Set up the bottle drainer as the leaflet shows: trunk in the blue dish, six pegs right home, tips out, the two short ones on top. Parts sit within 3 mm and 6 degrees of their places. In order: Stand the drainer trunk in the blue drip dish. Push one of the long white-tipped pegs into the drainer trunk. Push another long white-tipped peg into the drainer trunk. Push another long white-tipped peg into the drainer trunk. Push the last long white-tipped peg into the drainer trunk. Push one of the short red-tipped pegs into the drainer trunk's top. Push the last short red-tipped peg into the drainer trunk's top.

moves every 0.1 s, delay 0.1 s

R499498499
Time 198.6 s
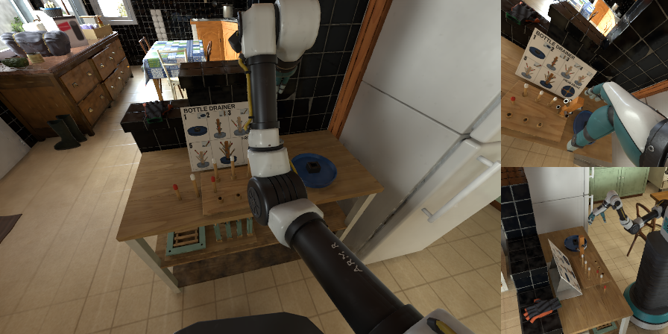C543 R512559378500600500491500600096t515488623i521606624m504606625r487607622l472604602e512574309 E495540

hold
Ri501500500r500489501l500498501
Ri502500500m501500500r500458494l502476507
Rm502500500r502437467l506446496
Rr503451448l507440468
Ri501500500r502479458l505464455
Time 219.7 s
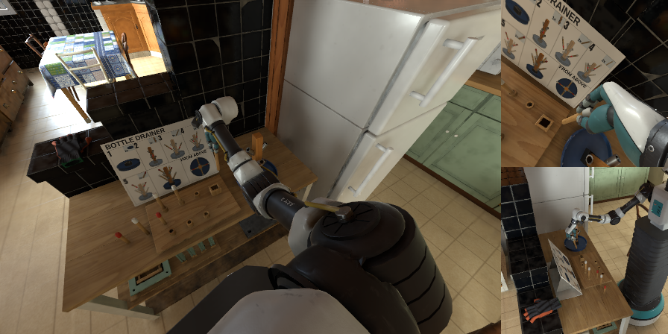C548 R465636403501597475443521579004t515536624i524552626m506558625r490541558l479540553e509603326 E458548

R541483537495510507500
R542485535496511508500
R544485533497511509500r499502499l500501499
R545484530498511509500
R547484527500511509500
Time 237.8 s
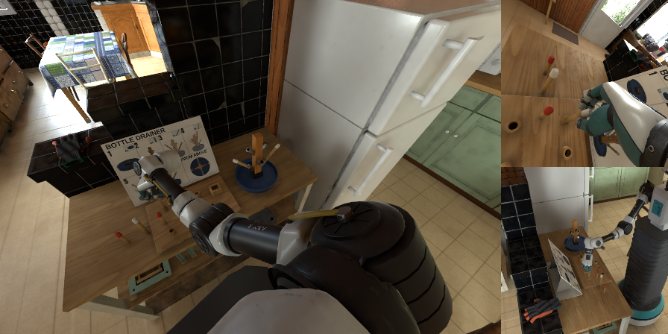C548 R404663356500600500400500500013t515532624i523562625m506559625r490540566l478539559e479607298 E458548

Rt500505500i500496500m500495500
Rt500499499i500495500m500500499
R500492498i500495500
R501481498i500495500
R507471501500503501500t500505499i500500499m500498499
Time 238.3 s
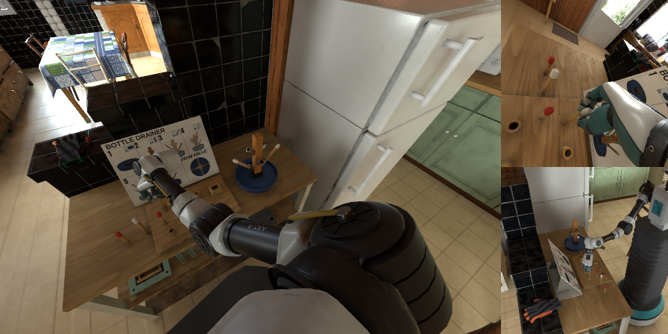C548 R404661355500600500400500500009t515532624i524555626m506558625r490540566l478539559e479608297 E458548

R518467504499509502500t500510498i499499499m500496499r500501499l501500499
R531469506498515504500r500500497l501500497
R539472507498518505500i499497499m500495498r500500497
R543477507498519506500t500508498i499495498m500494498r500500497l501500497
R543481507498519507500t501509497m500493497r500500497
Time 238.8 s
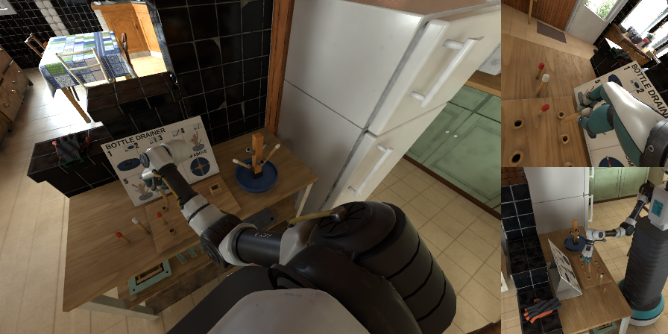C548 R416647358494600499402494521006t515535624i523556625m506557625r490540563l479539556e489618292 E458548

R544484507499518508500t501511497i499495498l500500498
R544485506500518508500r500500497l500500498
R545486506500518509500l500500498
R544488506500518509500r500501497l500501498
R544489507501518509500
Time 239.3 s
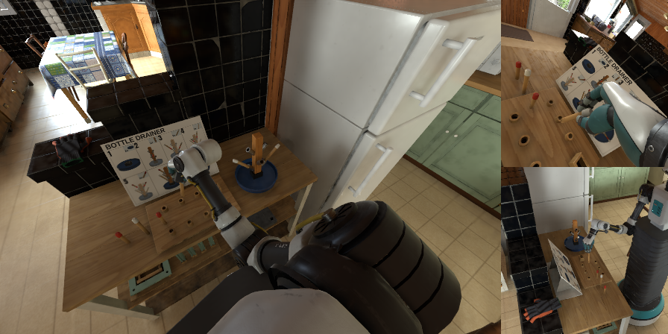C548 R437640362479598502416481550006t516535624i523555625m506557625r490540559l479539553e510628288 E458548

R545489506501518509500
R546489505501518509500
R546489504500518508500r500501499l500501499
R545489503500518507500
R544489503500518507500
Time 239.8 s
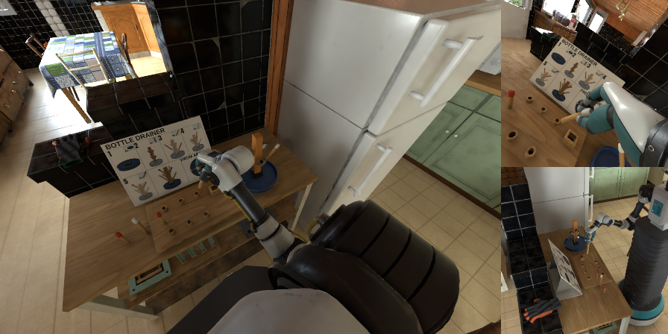C548 R460635366466593512439469573006t516535624i523555625m506557625r490541557l479541551e537631285 E458548

R544490503501519506500t500510497m499493497r499501499l500501500
R543490503501519506500
R542491503501520505500
R540491503502520505500
R538492504503520505500
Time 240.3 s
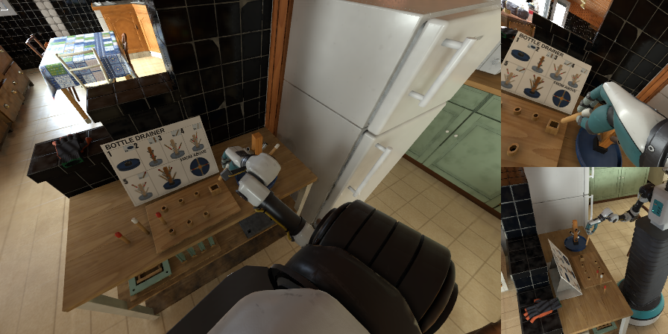C548 R481630369463589525469463588005t516535624i523555625m506556625r490542556l478542551e563624283 E458548

R536492504503520504500
R535493505504520504500
R535495506504520505500t499510497i500497499r500501500
R535498508505519506500
R535500510506519506500
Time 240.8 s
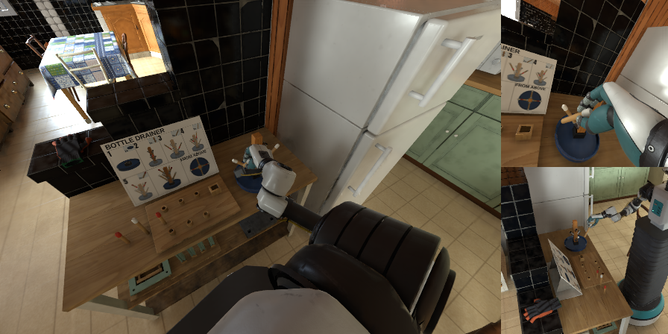C548 R500627372466584542503456590005t516536624i524555625m506556625r490543556l478542551e582612284 E458548

R536503511506518506500
R536506511505517506500
R530506510505514506500
R521505508504510505500
R512503505502506503500
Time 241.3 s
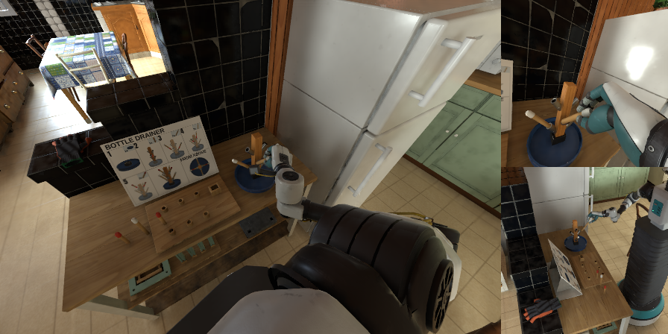C548 R517629377471576558531450581005t516536624i524554625m506557625r490543556l478542551e592599288 E458548

hold
hold
Rm500492496
R498499500
hold
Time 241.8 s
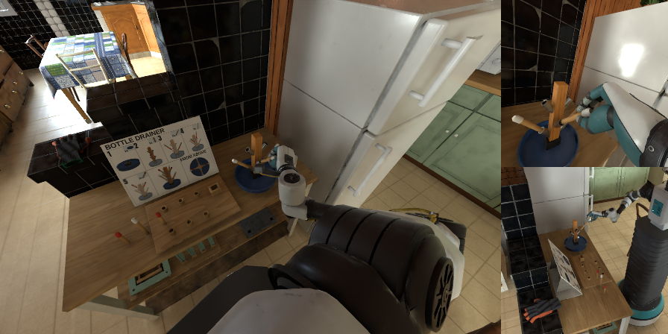C548 R520629378472575560535450579005t516536624i524554625m506556625r490543556l478542551e592598289 E458548

hold
R497499501
R496500501
hold
hold
hold
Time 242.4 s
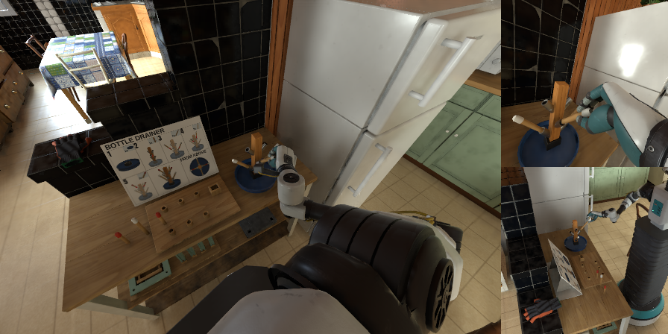C548 R519630379472575560535450579005t516536624i524554625m506556625r490543556l478542551e591600288 E458548

R498501502500500499500
R497504503500501498500
hold
hold
hold
hold
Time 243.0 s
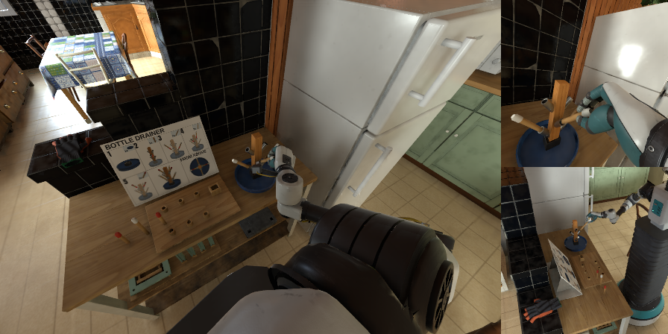C548 R519631380474576560535449579005t516536624i524554625m506556625r490543556l478542551e589604286 E458548

R497500500t498510497i499499500
R496502500
R495505503
R495507506t498506498i500499500m500494497
R494509508499499500500
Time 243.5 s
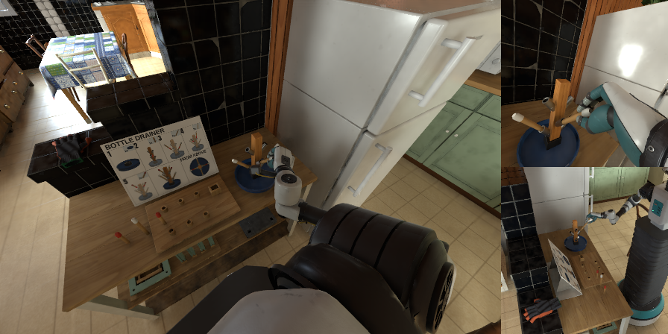C548 R518633381474576560535450579005t516535624i523555625m506557625r490543556l478542551e585608284 E458548

R494511509
R494511510
R495509509
R496505505
hold
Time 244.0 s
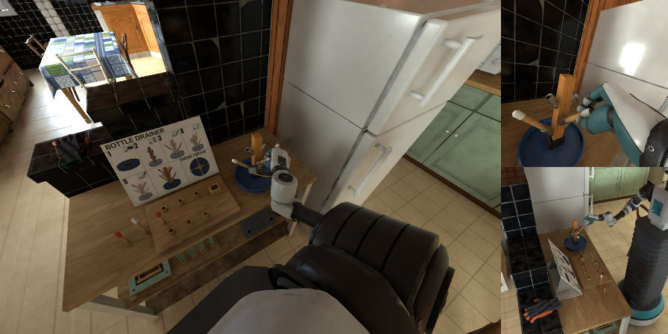C548 R516638385473576559534450580006t515535624i524555625m506556625r490543556l478542551e580614283 E458548

hold
Rt498509497
Rt498508497
Rt499504499m500497499
R499499500t500499500i500499500m500499500
R499498500t500498500i500502500m500502500
Rt500496500i500505500m500504500
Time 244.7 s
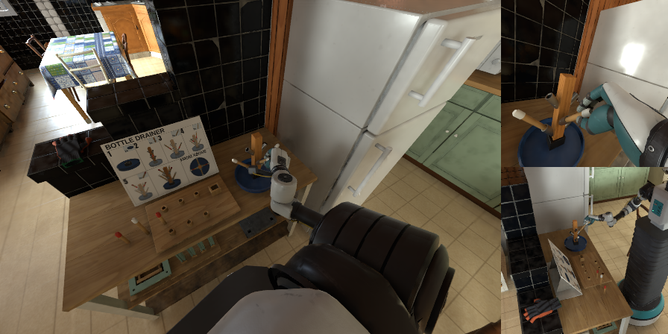C548 R516638385473576559534450580007t516533624i524555625m506557625r490543556l478542551e580613283 E458548

R499497498t500490500i500514500m500511500r500499502l500499501
R500494496t500487500i500516500m500515500r500500504l501498505
R502488492498500499500t500492500m500511500r500499504l500499503
R505479488494500497500m500505500r500497504l501498503
R502473482492498494500r500498504l501498503
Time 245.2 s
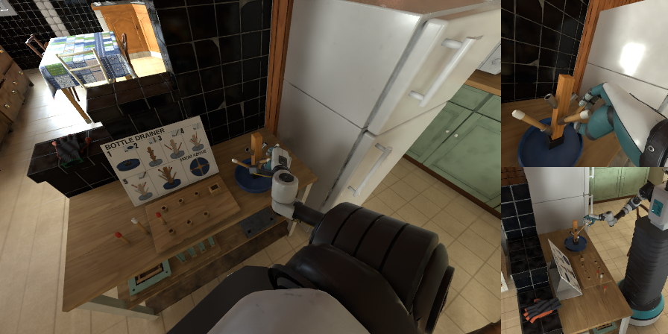C548 R517635383474577558534452581036t515521624i524572625m506572625r490542560l478540555e585608285 E458548

R493471478493494490500r500499505
R483478478494489488500r500501503
R476490483495485489500r500500502l500500501
R472501487495483491500r500500501l500500501
R470506490496482492500
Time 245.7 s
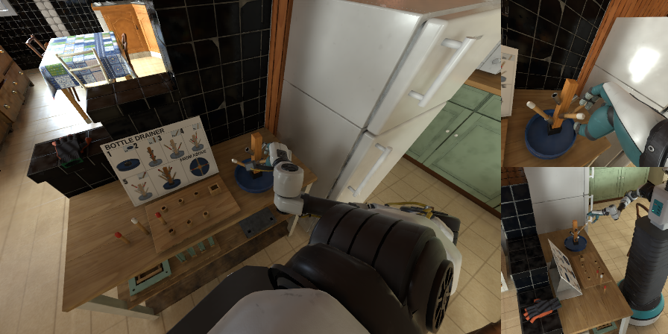C548 R512626373479587545513457589036t515521624i524572625m506572625r490540566l479538558e589601290 E458548

R468508491496481493500l500501501
R468509492497480494500
R467510493498480495500
R467511493498480495500
R466511493498480494500
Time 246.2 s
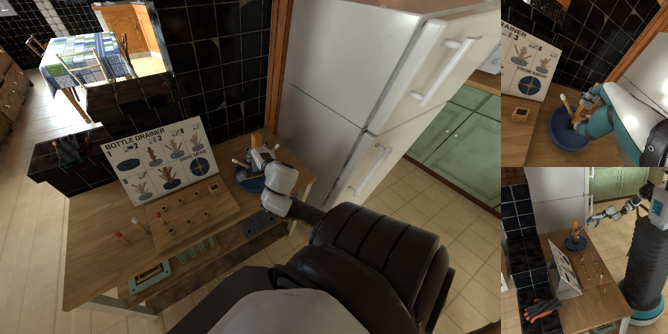C548 R497631368476591533478462590036t515521624i524572625m506572625r490540566l479539559e575617283 E458548

R466511493498480494500
R466512492498480494500
R467513491498480494500
R467514490497480493500
R468515489497481493500
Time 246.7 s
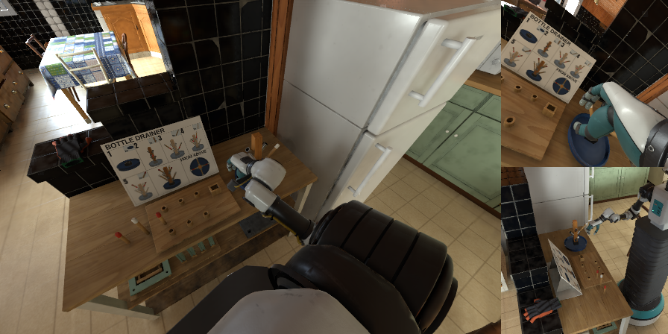C548 R481638364477595521446469578036t515521624i524572625m506572625r490540566l479539559e557627281 E458548

R469515488496481493500
R468515488496481493500
R468514489497482493500
R469512492499485494500
R477508494499490496500
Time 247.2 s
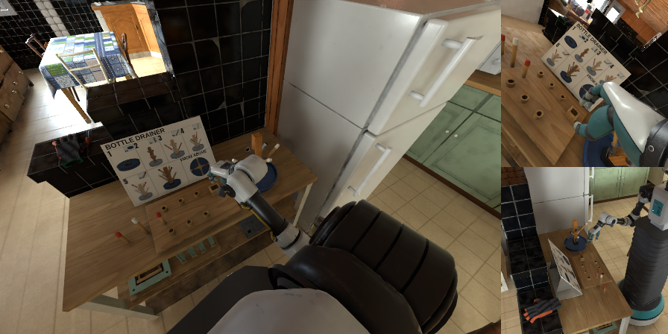C548 R466646358484598509421482558036t515521624i524572625m506572625r490540566l479539559e537632281 E458548

R488503497
hold
hold
hold
hold
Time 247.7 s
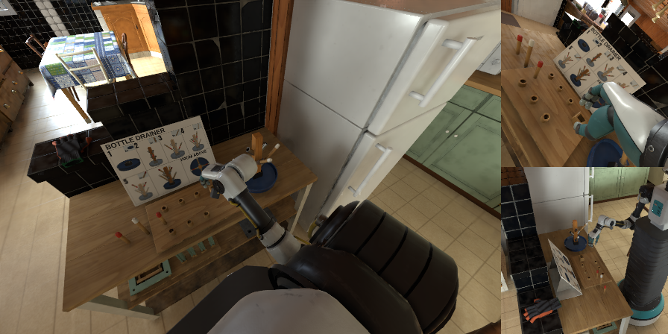C548 R462648357486599507417484554036t515521624i524572625m506572625r490540566l479539559e533632282 E458548

hold
R499499498
R500498498
hold
hold
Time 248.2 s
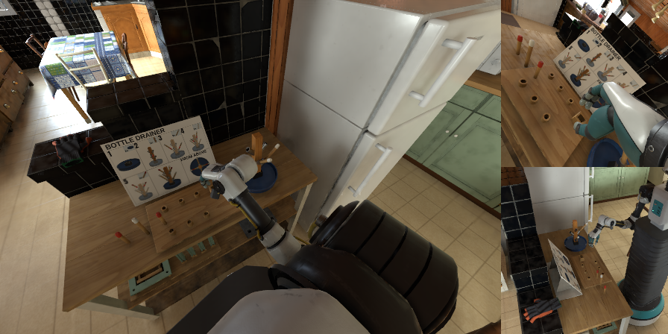C548 R462648357485599508417484554036t515521624i524572625m506572625r490540566l479539559e533632281 E458548

hold
B500500501
R499499499 B502499509
B505498523
B509497538
B512496551
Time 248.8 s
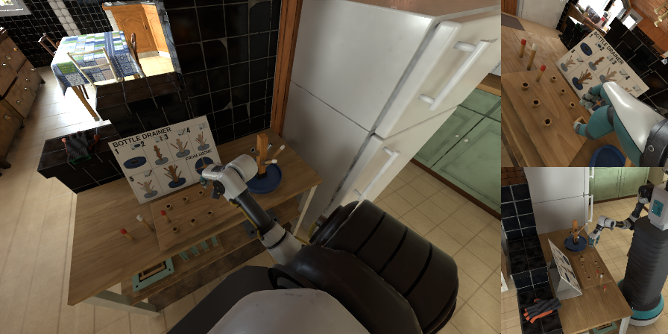C548 R462648357485599508417483554036t515521624i524572625m506572625r490540566l479539559e533632282 E458548

B515495563
B516494568
B516494570
B515495567
B514495560
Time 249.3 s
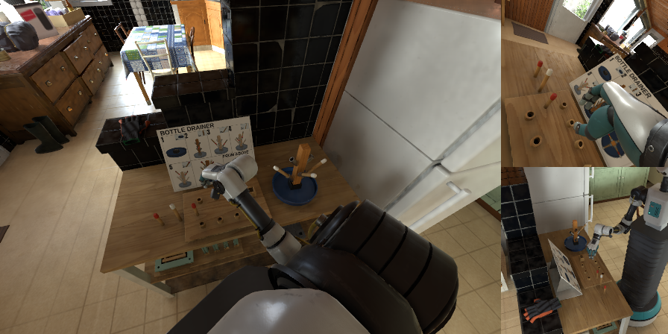C548 R462648357486599507417484554036t515521624i524572625m506572625r490540566l479539559e533632281 E458548

B512496549
B508497536
B504498520
hold
hold
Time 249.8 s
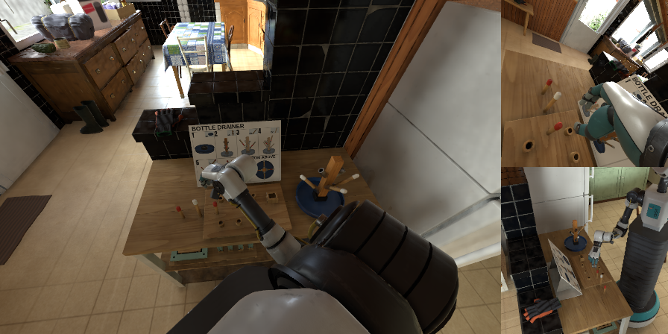C548 R463648356486599507417484554036t515521624i524572625m506572625r490540566l479539559e533632281 E458548

hold
hold
hold
R490502498500496498500
R481504494499492496500
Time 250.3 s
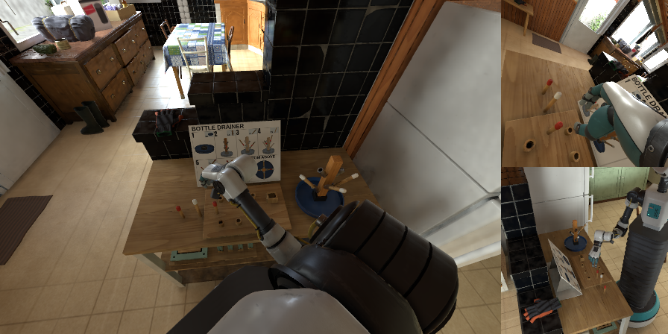C548 R461648357486599507416484552036t515521624i524572625m506572625r490540566l479539559e532632281 E458548

R473504491499488495500
R472502491499486495500
R471502491499485495500
R472503491498485495500
R476505491498485495500
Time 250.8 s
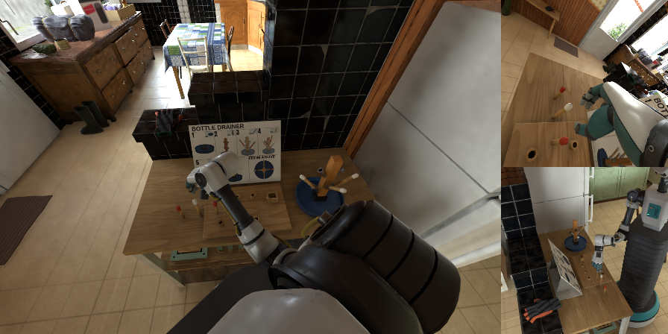C548 R449651352494600502405493532036t515521624i524572625m506572625r490540566l479539559e514631283 E458548

R480506493498487495500
R487507495499490496500
R493506497499493497500
R498504498
hold
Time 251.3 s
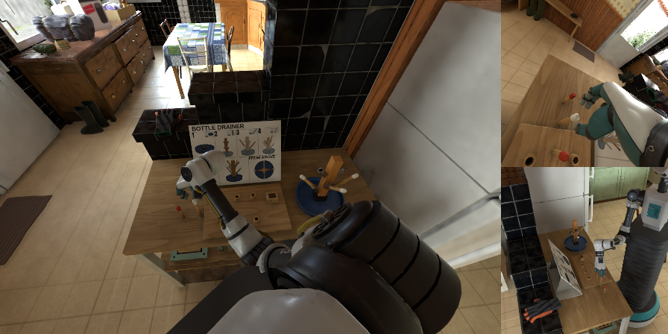C548 R443654350500600499401500516036t515521624i524572625m506572625r490540566l479539559e507628285 E458548

hold
hold
hold
R500510498t500505500i500495500m500495500
R500521498
R500526498t499505500i500495500m500495500
